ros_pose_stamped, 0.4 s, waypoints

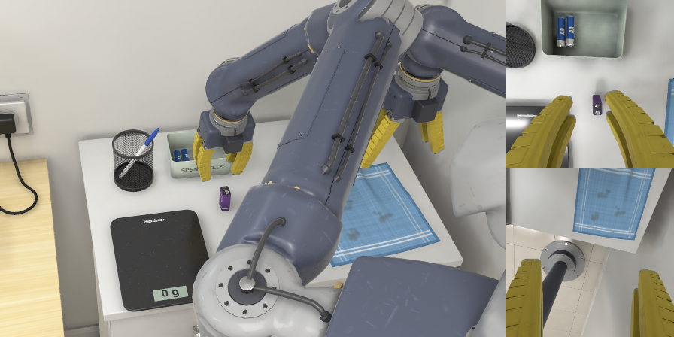R 572 164 283, 0 0 -100, 68 -73 0, 110. L 594 483 93, 14 12 -98, 67 -74 0, 42. Camera -427 118 1135, 69 20 -69, 36 -93 9
right_pose: {position: {x: 0.5719, y: 0.1641, z: 0.2826}, orientation: {x: 0.930, y: 0.367, z: 0.000, w: 0.000}}
right_gripper: {position: 0.1101}
left_pose: {position: {x: 0.5944, y: 0.4832, z: 0.0930}, orientation: {x: -0.930, y: -0.357, z: -0.085, w: 0.032}}
left_gripper: {position: 0.0420}

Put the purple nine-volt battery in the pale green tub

left_pose: {position: {x: 0.5965, y: 0.4820, z: 0.0300}, orientation: {x: -0.921, y: -0.379, z: -0.083, w: 0.030}}
left_gripper: {position: 0.0412}
